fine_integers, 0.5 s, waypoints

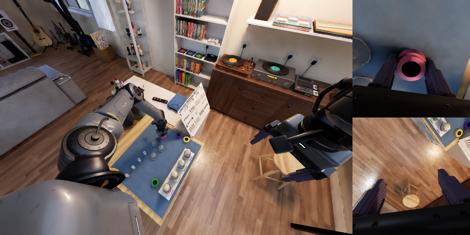R 461 47 1424, 0 0 -100, 0 100 0, 94. L 288 552 796, 0 0 -100, 93 36 0, 52. Base. Camera 191 66 1736, 25 53 -81, 91 -42 0
46081,4720,142434,0,31415,0,9400,28809,55158,79567,-17713,-25931,-12,5190,0,0,0

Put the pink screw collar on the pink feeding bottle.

46078,4721,142435,0,31415,-1,9400,28741,54864,81756,-17712,-25926,-21,4336,-17,-15,1
